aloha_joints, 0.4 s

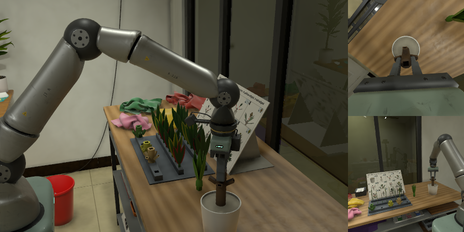R joints -4 34 -24 87 15 62 8, 592 -125 196, 0 0 -100, 53 85 0, 26. Torso joints 505. Base. Camera 230 -918 703, 26 89 -37, 96 -29 -2
[-0.066, 0.587, -0.421, 1.519, 0.259, 1.087, 0.145, 0.24, 0.505, 0.000, 0.000, 0.000]

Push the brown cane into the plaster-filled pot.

[-0.066, 0.586, -0.420, 1.518, 0.258, 1.089, 0.145, 0.43, 0.505, 0.000, 0.000, 0.000]
